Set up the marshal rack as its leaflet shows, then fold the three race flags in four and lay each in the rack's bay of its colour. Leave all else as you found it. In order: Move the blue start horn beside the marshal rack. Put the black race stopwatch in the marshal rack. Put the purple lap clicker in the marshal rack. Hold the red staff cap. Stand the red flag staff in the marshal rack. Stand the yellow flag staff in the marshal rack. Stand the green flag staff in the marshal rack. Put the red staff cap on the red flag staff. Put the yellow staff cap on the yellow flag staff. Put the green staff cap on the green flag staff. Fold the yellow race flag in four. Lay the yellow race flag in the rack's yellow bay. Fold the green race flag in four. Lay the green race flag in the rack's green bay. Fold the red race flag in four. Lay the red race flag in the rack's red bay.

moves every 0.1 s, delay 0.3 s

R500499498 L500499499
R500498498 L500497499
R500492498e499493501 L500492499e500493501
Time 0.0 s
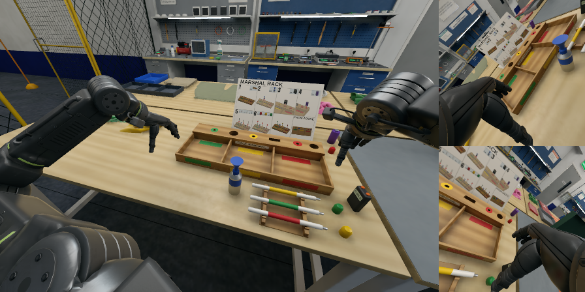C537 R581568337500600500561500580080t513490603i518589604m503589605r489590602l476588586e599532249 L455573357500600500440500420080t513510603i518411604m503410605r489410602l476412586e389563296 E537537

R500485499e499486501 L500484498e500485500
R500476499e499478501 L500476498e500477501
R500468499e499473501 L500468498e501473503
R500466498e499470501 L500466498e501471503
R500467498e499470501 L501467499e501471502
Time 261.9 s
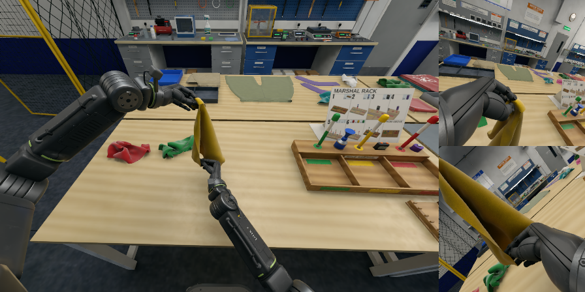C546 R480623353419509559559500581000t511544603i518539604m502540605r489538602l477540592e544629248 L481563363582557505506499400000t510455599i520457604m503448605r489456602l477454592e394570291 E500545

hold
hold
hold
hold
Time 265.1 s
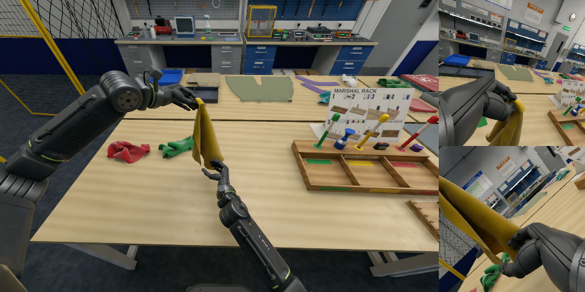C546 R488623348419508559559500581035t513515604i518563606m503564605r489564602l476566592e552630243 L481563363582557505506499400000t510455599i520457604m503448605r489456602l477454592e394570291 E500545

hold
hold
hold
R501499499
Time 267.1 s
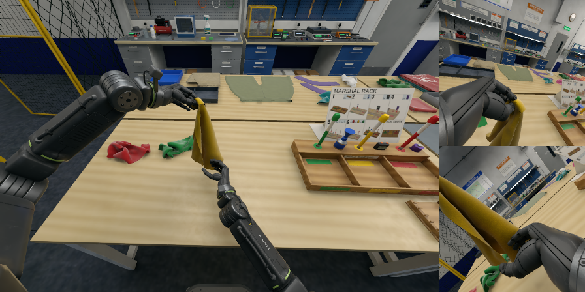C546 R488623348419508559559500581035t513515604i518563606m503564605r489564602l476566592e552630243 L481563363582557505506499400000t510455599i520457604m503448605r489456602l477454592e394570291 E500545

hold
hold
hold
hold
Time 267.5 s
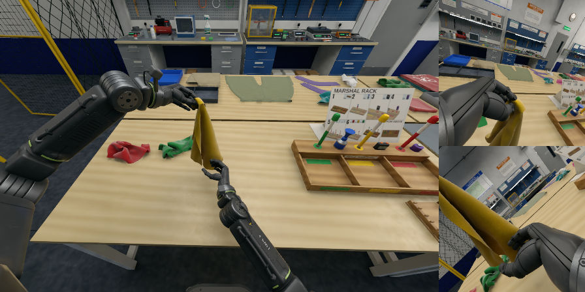C546 R488623348419508559559500581035t513515604i518563606m503564605r489564602l476566592e552630243 L481563363582557505506499400000t510455599i520457604m503448605r489456602l477454592e394570291 E500545

hold
hold
hold
hold
hold
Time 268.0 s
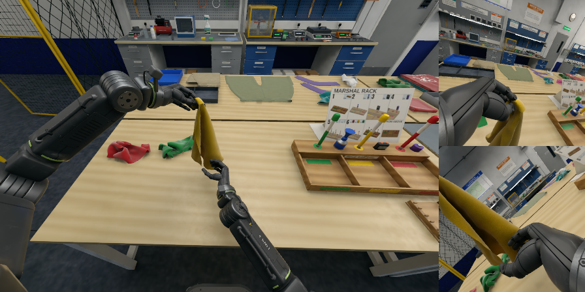C546 R488623348419508559559500581035t513515604i518563606m503564605r489564602l476566592e552630243 L481563363582557505506499400000t510455599i520457604m503448605r489456602l477454592e394570291 E500545

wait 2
R498499502
R494499504
R489498508
R484498511500500499500
R482498513
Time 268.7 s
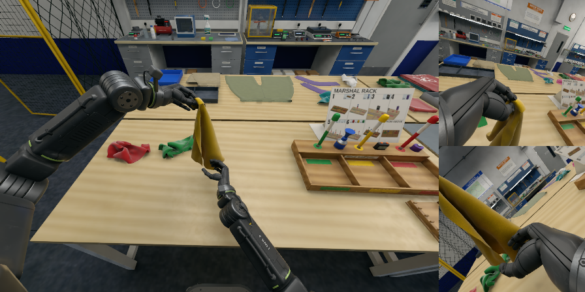C546 R488623348419508559559500581035t513515604i518563606m503564605r489564602l476566592e551630244 L481563363582557505506499400000t510455599i520457604m503448605r489456602l477454592e394570291 E500545

R481498513
R484498510e488496516
R488499507e494497514
R493499503499500500500e499498511
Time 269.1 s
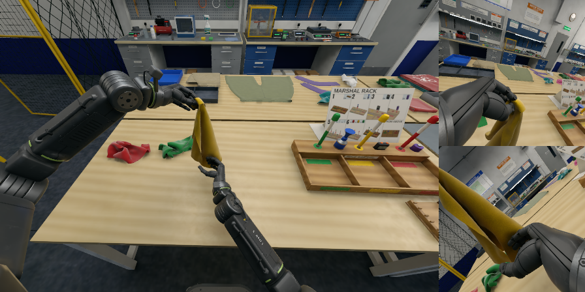C546 R483623352419508559559500581035t513515604i518563606m503564605r489564602l476566592e546629247 L481563363582557505506499400000t510455599i520457604m503448605r489456602l477454592e394570291 E500545

hold
hold
hold
hold
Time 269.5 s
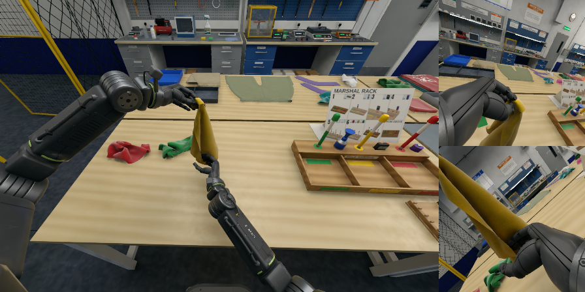C546 R479623354420509559559500581035t513515604i518563606m503564605r489564602l476566592e544628251 L481563363582557505506499400000t510455599i520457604m503448605r489456602l477454592e394570291 E500545

hold
hold
hold
hold
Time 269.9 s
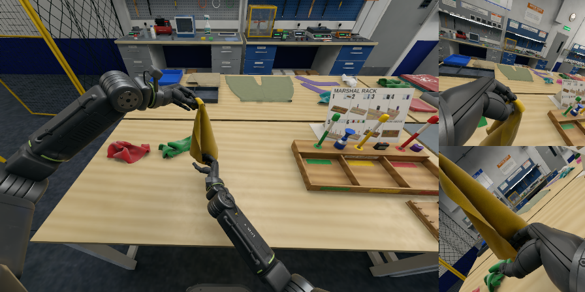C546 R478623354419509559559500581035t513515604i518563606m503564605r489564602l476566592e544628251 L481563363582557505506499400000t510455599i520457604m503448605r489456602l477454592e394570291 E500545

hold
hold
hold
hold
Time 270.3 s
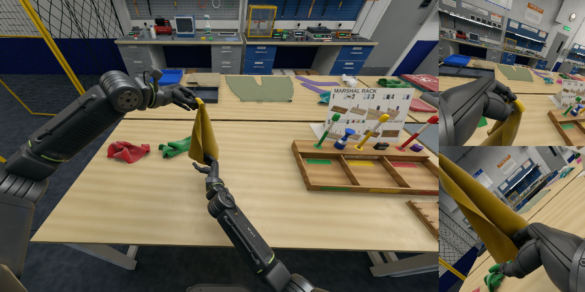C546 R478623354419509559559500581035t513515604i518563606m503564605r489564602l476566592e544628251 L481563363582557505506499400000t510455599i520457604m503448605r489456602l477454592e394570291 E500545

hold
hold
hold
hold
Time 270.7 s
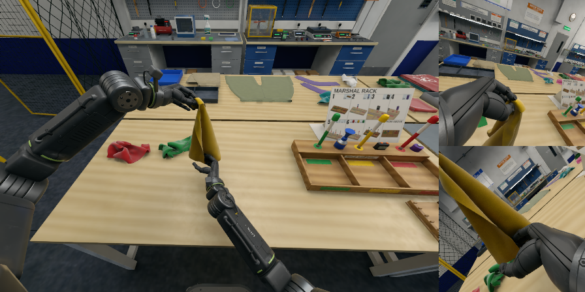C546 R478623354419509559559500581035t513515604i518563606m503564605r489564602l476566592e544628251 L481563363582557505506499400000t510455599i520457604m503448605r489456602l477454592e394570291 E500545

hold
hold
hold
hold
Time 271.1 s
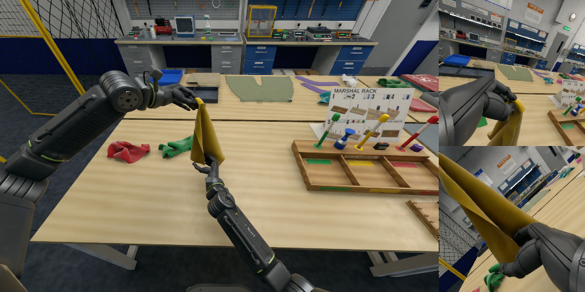C546 R478623354419509559559500581035t513515604i518563606m503564605r489564602l476566592e544628251 L481563363582557505506499400000t510455599i520457604m503448605r489456602l477454592e394570291 E500545

hold
hold
hold
hold
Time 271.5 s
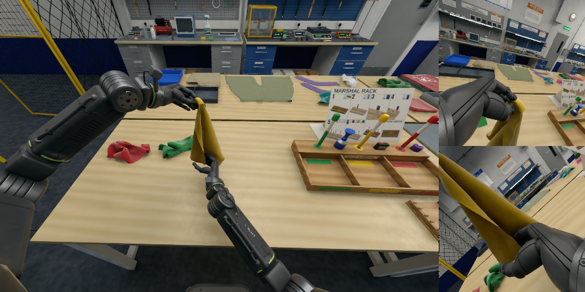C546 R478623354419509559559500581035t513515604i518563606m503564605r489564602l476566592e544628251 L481563363582557505506499400000t510455599i520457604m503448605r489456602l477454592e394570291 E500545

hold
hold
hold
hold
